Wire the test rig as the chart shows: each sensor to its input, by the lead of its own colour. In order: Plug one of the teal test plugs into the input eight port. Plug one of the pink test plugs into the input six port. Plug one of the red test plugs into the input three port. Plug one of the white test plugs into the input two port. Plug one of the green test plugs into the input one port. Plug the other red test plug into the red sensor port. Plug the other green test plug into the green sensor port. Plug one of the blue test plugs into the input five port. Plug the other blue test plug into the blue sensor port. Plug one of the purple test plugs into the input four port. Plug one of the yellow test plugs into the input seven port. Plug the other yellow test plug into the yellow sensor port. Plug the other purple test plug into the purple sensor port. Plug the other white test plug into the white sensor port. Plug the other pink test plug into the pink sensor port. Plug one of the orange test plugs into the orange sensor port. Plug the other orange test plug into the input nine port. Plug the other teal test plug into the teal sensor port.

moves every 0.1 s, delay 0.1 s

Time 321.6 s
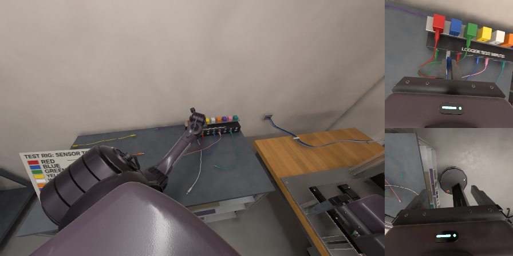C545 R575589252500600500525500403110e604507184 L508659403501588547597489520010e462622297 E542545

L496506523493503506500
L494503517495501505500
L496501509496500503500
L497499503
hold
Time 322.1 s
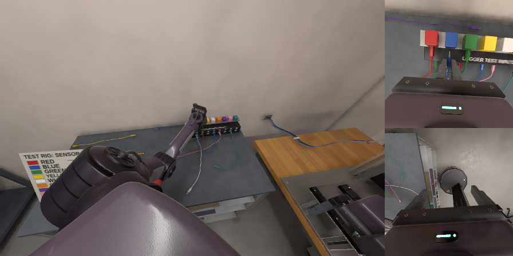C545 R575589252500600499525500403110e604507183 L506662412495593536599499516010e470614310 E542545

hold
L500499499
hold
L500499501
L500500502
L500499502
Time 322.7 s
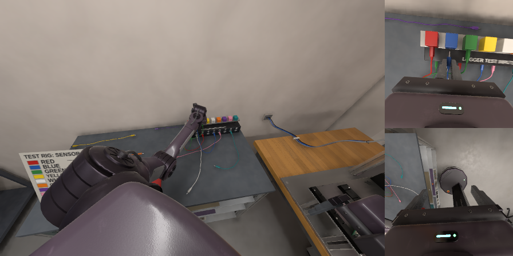C545 R575589252500600500525500403110e604507183 L506662413495593537599499516010e470614311 E542545

L500499502
L499499503
L499498503
L499498503
L499499503
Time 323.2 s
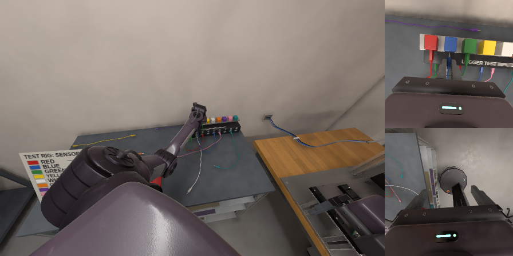C545 R575589252500600500525500403110e604507184 L506662415495593537599499516010e471613312 E542545

hold
hold
hold
L499499504
L499499506
L499499507501500500500
